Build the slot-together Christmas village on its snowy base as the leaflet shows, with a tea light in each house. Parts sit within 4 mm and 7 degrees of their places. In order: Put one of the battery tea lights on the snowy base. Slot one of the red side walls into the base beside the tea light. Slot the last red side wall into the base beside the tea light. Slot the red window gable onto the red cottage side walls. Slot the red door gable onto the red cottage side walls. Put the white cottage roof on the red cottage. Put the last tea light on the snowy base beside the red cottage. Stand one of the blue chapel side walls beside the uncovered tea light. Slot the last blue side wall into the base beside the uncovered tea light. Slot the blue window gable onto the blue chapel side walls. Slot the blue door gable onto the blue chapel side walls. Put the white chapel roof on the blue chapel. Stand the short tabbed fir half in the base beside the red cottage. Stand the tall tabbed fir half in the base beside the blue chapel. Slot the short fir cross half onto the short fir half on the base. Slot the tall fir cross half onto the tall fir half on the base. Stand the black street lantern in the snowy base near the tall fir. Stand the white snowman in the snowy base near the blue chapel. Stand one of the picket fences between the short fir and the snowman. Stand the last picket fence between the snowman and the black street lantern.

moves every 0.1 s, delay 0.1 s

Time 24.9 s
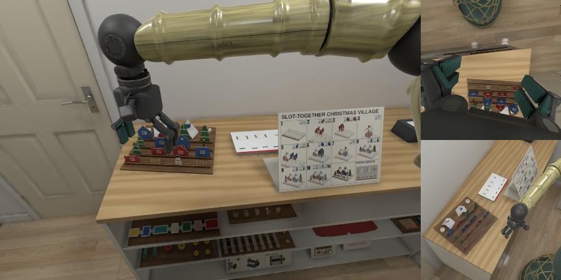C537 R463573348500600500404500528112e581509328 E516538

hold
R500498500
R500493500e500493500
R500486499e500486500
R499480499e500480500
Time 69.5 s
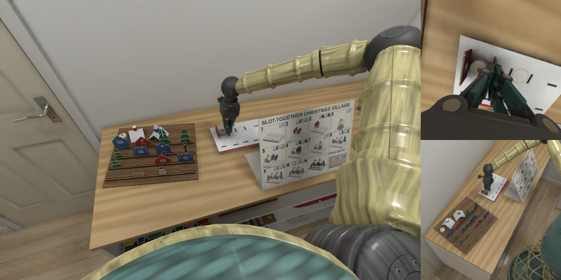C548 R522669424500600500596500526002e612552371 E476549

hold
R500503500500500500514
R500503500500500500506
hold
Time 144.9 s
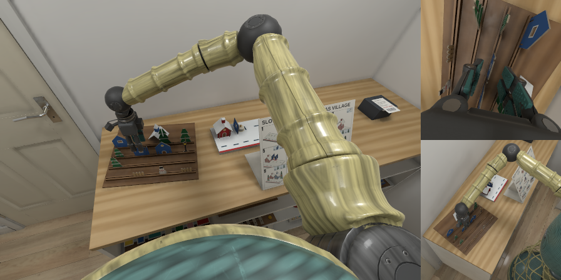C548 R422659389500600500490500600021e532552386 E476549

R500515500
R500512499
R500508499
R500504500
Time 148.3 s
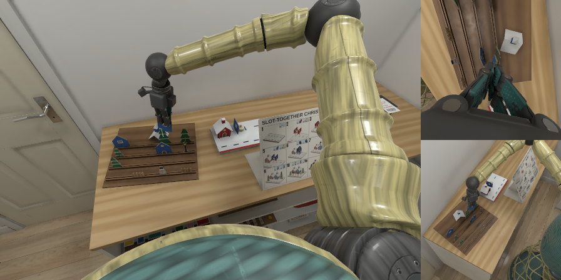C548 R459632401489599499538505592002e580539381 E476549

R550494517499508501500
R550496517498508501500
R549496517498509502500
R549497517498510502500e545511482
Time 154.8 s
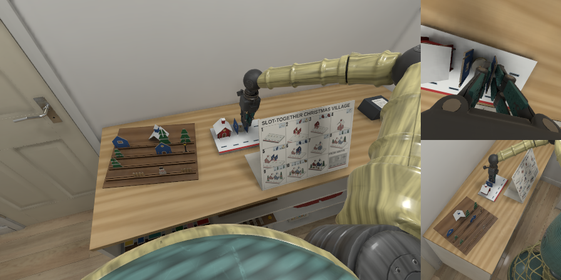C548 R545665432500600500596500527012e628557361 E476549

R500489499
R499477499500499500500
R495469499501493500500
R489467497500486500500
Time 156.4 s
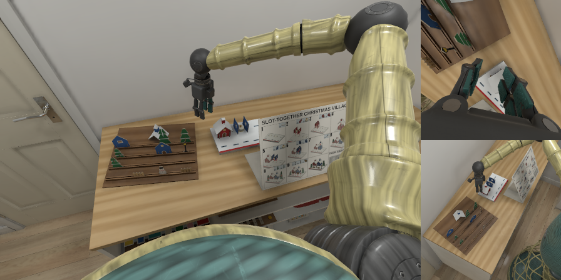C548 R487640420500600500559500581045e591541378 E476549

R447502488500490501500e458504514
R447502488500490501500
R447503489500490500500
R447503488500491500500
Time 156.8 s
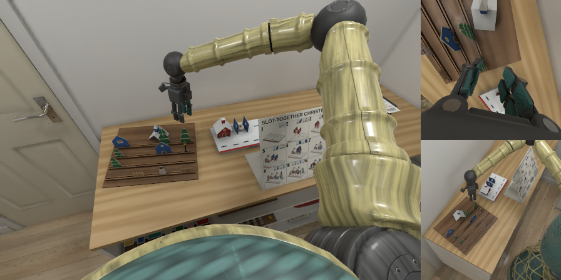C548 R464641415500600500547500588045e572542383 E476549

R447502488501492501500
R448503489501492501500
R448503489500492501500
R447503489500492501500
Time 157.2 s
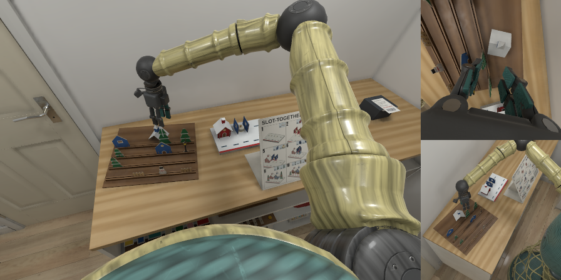C548 R439642410500600500534501594045e551543386 E476549

R447504488500492500500
R447503489501491500500
R447503489501490501500
R448505489500488501500
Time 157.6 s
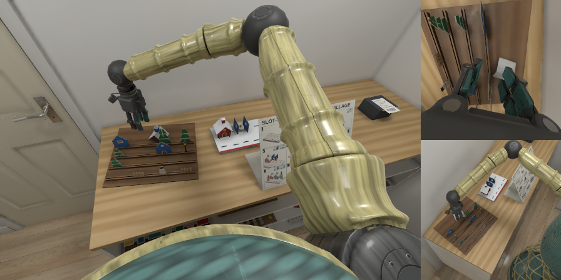C548 R419644406500600500522500597045e530547385 E476549

R450506489500486501500
R454507489501485500500
R465507492501486500500
R478506495500487501500
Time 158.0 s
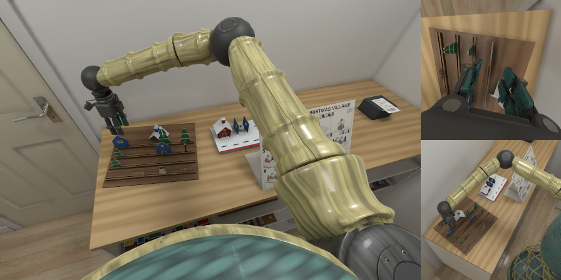C548 R399646402500600500501500600045e512552382 E476549

R490504498500490501500
R497503500501493501500
R499504500
R500506499500499500500
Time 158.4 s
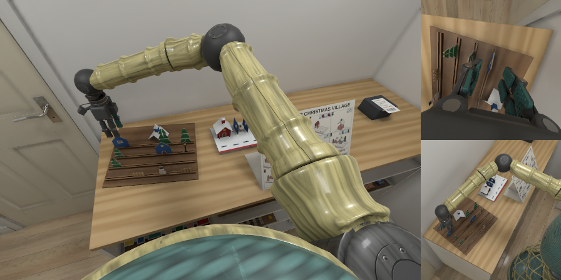C548 R396648401499600500490500600045e509555382 E476549

R500505500
hold
hold
hold
hold
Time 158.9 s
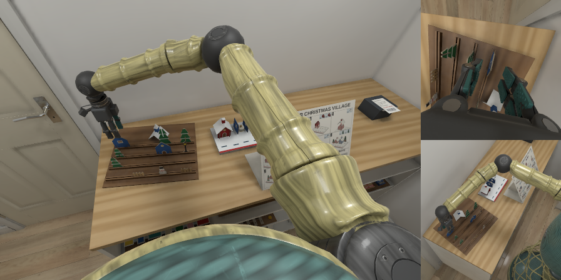C548 R396650401500600500490500600045e509555382 E476549

hold
hold
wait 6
R500509500500500500472
R500519499
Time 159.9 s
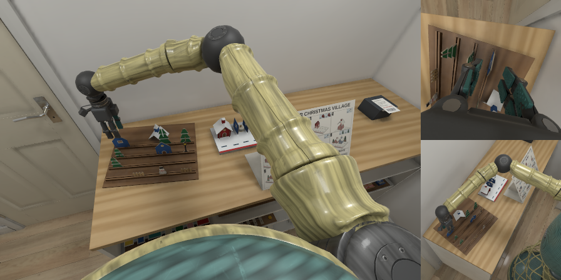C548 R396650401499600500490500600045e509556382 E476549

R500523499
R500519500
R500515500
R500511499
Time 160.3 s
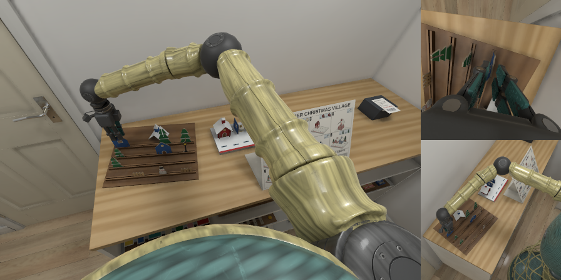C548 R396659401500600500490500600017e507561382 E476549

hold
R501501500
R501500500500500500483
hold
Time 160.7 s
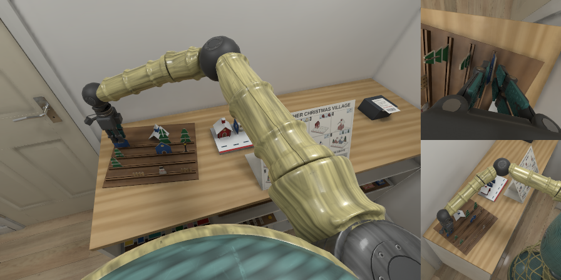C548 R397661401500600500490500600017e507562382 E476549

hold
hold
R500499500
R500494500
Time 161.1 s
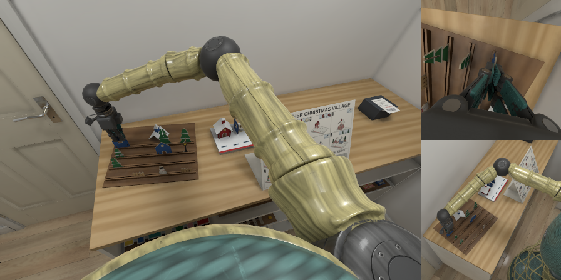C548 R397661401500600499490500600002e507562382 E476549

R500488500
R499483500
R499480499
R500480499
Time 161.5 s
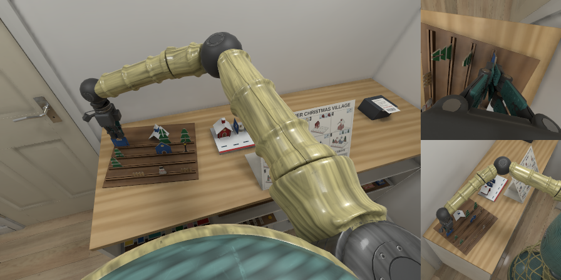C548 R396653401499600500490500600002e508558382 E476549

R500483500
R500490500
hold
hold
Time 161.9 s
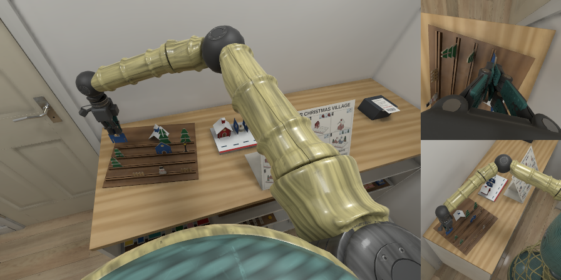C548 R397650401500600500490500600002e509556382 E476549

hold
R509493502500499500500
R519488505500498500500
R534486509500497500500
R546488511500497500500
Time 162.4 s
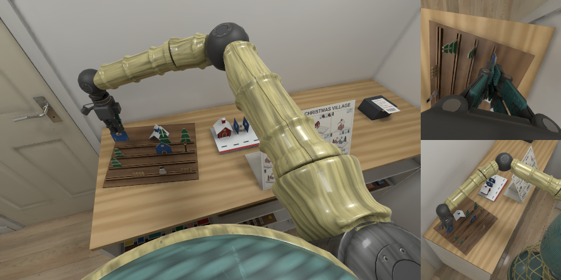C548 R402647403500600500488500599002e517552384 E476549

R552489513
R554491513500499500500
R554492513500498499500e552495505
R554493513
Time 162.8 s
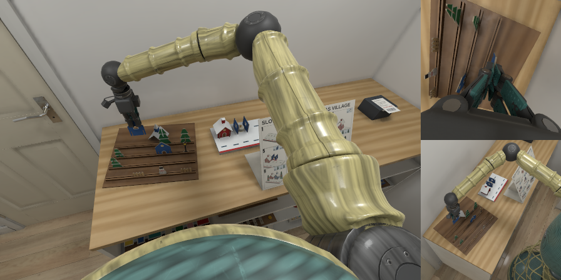C548 R424642408499600501485499599002e540548386 E476549

R554494514499499499500
R554494514
R554494513
R554494513500499500500
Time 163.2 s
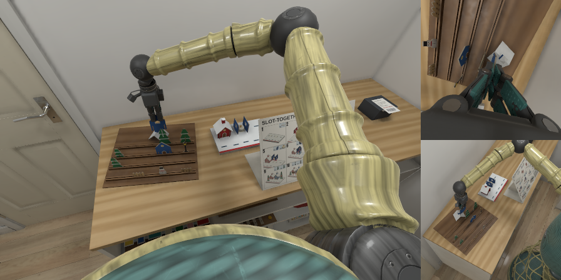C548 R448640414499600500483500599002e562546386 E476549

R554494514500498500500
R554495514
R554495513500499499500
R553494513500499499500
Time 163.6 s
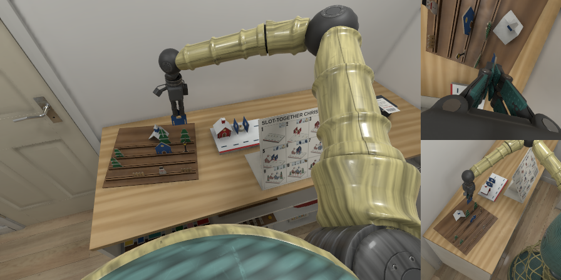C548 R471638420498600500482499598002e583545382 E476549

R554494513500499499500e545504486
R554496512499499499500e544506485
R554496513500498499500e541505484
R554496514
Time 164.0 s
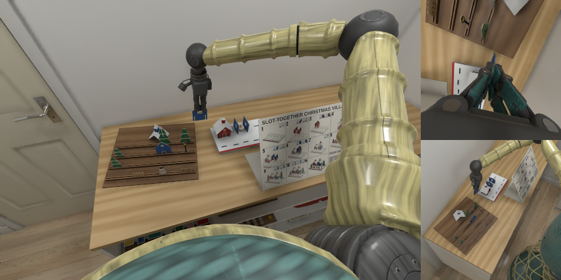C548 R495636425499600500480500598002e602547375 E476549

R553497513500499499500
R553498513
R553500513500498500500
R551503512
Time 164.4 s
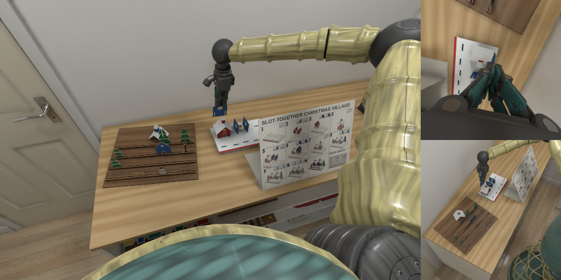C548 R518635431499600501478499597002e619549367 E476549

R544505510500498499500
R535507509500498499500
R522510506500498499500e512510493
R512511503500498499500
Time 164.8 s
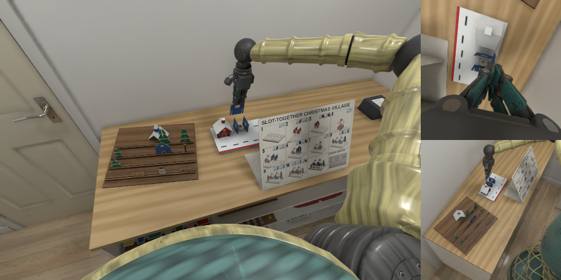C548 R536638436499600500475499597002e627553361 E476549

R504510500
R500507500
hold
hold
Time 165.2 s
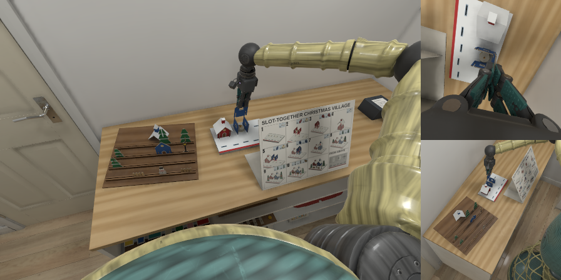C548 R538642436500600500473500596002e627555361 E476549

hold
R500500499
hold
R499500499
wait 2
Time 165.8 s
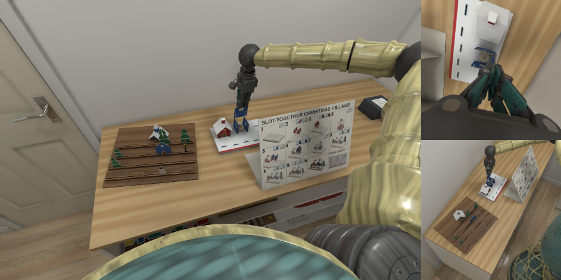C548 R538642436500600500473500596002e627555361 E476549

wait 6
R499503501
R499507502499500500500
R499508502
R499507500
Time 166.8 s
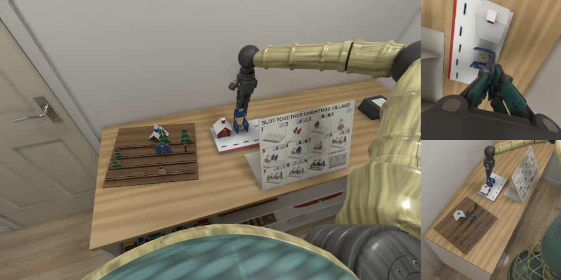C548 R538645437500600499473501596002e626555362 E476549

R499508499
R499510500
R499512500
R499512500
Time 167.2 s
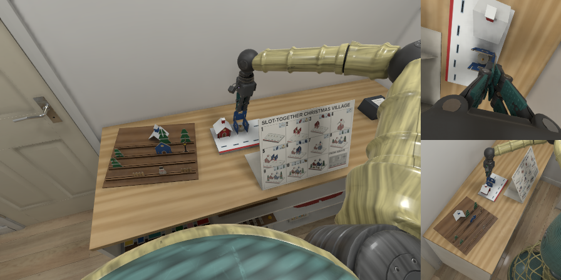C548 R538649437500600499473501596002e625556363 E476549

R500509499
R500505499
R500503498
R500503497
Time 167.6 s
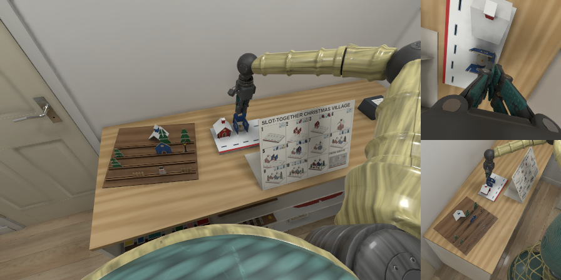C548 R538651437499600500473500596002e625557364 E476549

R501503497
R501503497
R500504497
R500505498
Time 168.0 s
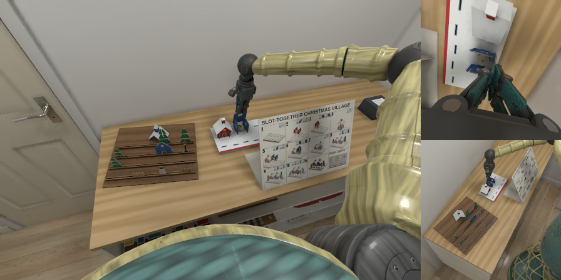C548 R538651436499600500473499596002e626557363 E476549

R500506500
R500507500
R500507500
R500507500
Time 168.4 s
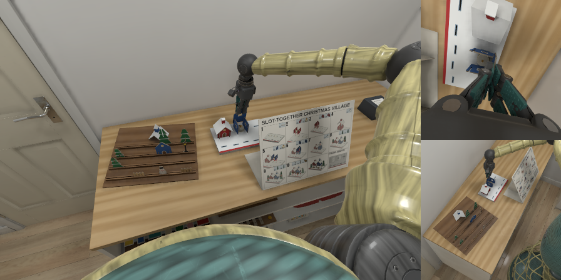C548 R538651437499600500473500596002e625557364 E476549

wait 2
R500502499
R501497500
R501495501
R501496501
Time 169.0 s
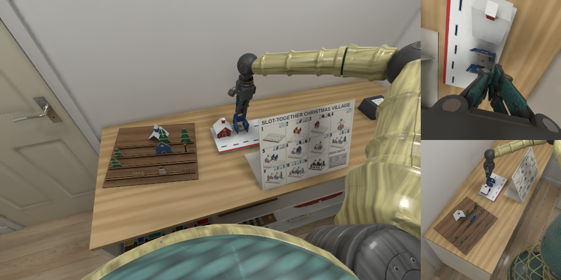C548 R538651437499600499473501596002e625557363 E476549

R500499500
R499501500
R499503500
R500503499
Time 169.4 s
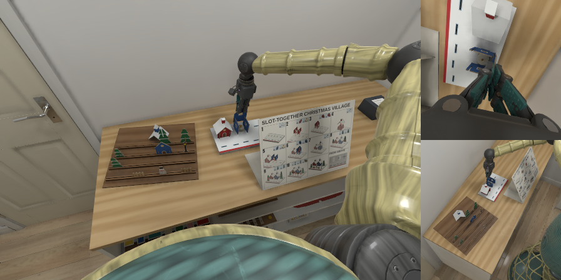C548 R538651437500600499473501596002e625557363 E476549

R500502498
R501502497
R501502497
R501502497
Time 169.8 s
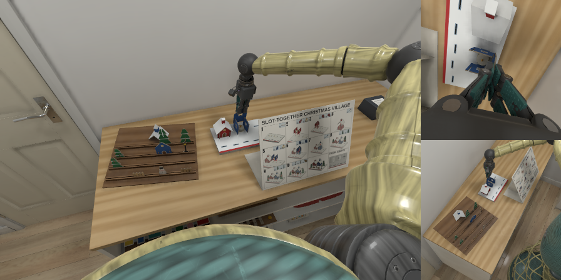C548 R539651437499600500473500596002e626557363 E476549

R500503497
R500504498
R499505500
R499506500
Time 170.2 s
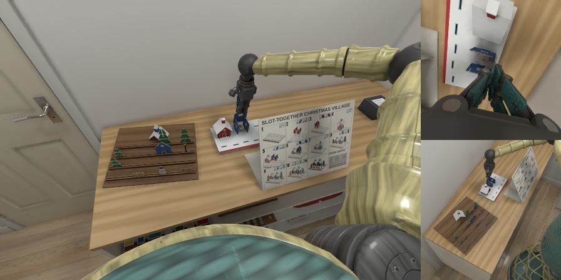C548 R539651437499600500473500596002e626557363 E476549

R500506500
hold
hold
hold
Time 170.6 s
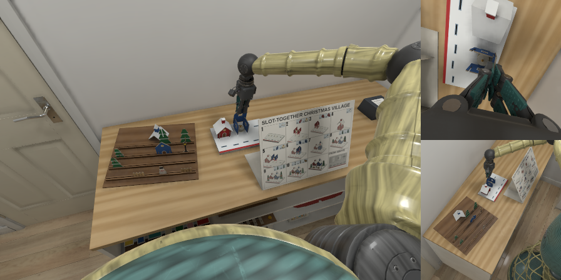C548 R538651437499600500473500596002e625557363 E476549

R500501500
R500497500
R500495500
R499496499
hold
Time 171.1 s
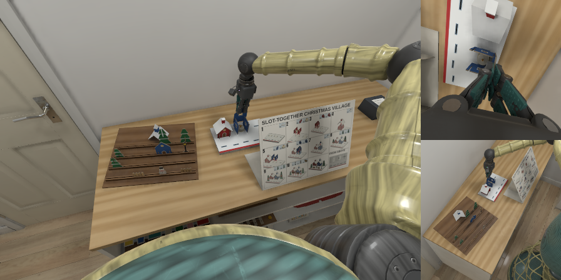C548 R539650437499600499473501596002e626557363 E476549

R498501499
R499503500
R500504500
R500502498
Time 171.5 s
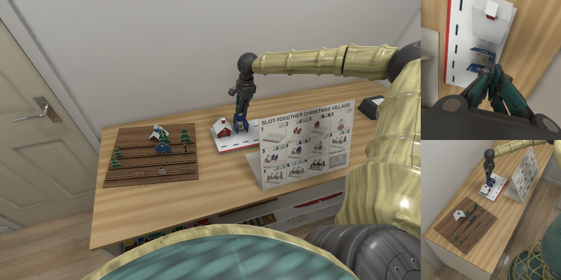C548 R538651437500600499473501596002e625557363 E476549

R500502497
R501502496
hold
R500502498
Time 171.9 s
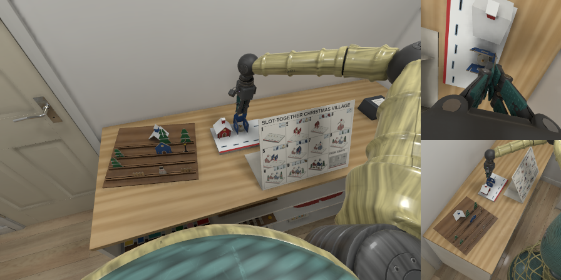C548 R539652436499600500473500596002e626557363 E476549

R499501500
R498501501
R498502501
hold
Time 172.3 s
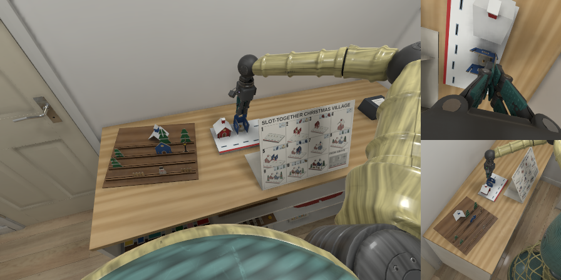C548 R538653436500600499473501596002e625557363 E476549

R500500500
hold
hold
hold
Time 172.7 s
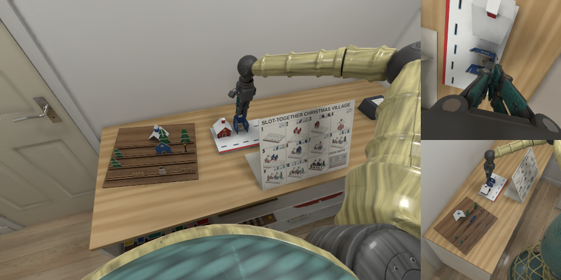C548 R538653436499600499473501596002e625557363 E476549

hold
R499499500
hold
R499499500
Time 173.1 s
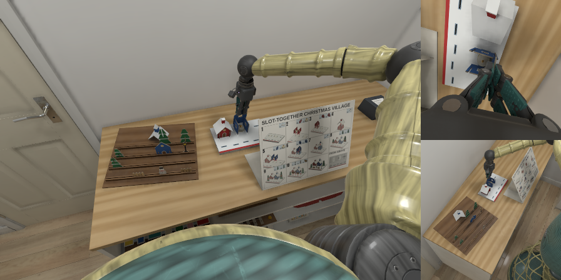C548 R538653436499600499473501596002e625557363 E476549

hold
hold
R499504500
R499509500
R499512499
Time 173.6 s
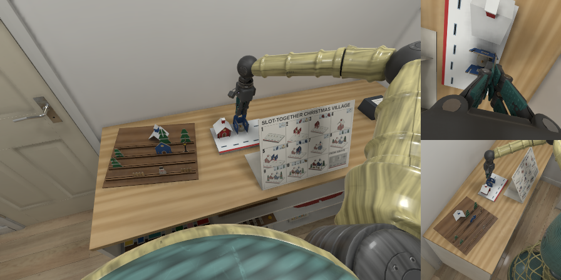C548 R538655437500600499473501596002e625558364 E476549

R500511499
R500508499
R500505500
R499502500
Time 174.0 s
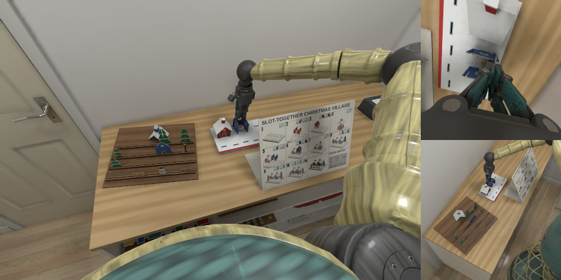C548 R538659437499600499473501596002e624559364 E476549

R499501499500500500514
R499501499500500500506
hold
hold
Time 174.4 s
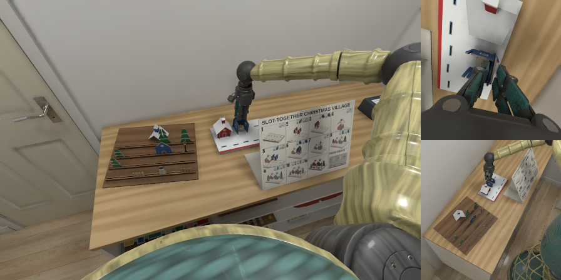C548 R538659436500600499473501596012e624559364 E476549

hold
hold
hold
R500489500
R499477499
